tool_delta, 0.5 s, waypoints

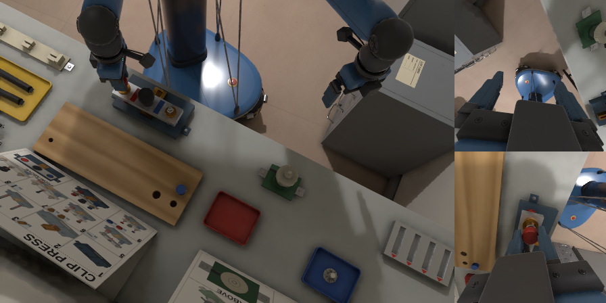R -208 880 465, 0 100 0, 4 0 100, 29. L 338 808 409, 0 100 0, -93 0 -36, 94. Base. Camera 1011, 6 95 31, 100 -7 0

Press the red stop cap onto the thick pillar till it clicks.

R501501516500500502492 L499500499500500500500 B500500500
